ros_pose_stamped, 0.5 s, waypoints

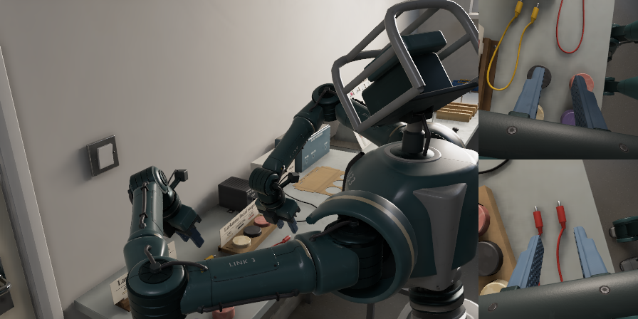R 387 -160 934, -4 -50 -87, -100 8 0, 36. L 461 158 1040, -3 -50 -86, -100 7 0, 32. Base. Camera -174 842 1604, 54 -75 -37, -82 -57 -4
right_pose: {position: {x: 0.3871, y: -0.1599, z: 0.9339}, orientation: {x: 0.657, y: -0.708, z: 0.175, w: 0.191}}
right_gripper: {position: 0.0364}
left_pose: {position: {x: 0.4614, y: 0.1580, z: 1.0396}, orientation: {x: 0.659, y: -0.706, z: 0.178, w: 0.190}}
left_gripper: {position: 0.0324}
base: {forward: 0.0000, left: 0.0000, turn_left: 0.000}

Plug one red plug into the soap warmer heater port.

right_pose: {position: {x: 0.3824, y: -0.1858, z: 0.8933}, orientation: {x: 0.655, y: -0.710, z: 0.177, w: 0.191}}
right_gripper: {position: 0.0284}
left_pose: {position: {x: 0.4617, y: 0.1583, z: 1.0392}, orientation: {x: 0.659, y: -0.706, z: 0.178, w: 0.190}}
base: {forward: -0.0003, left: 0.0002, turn_left: 0.000}
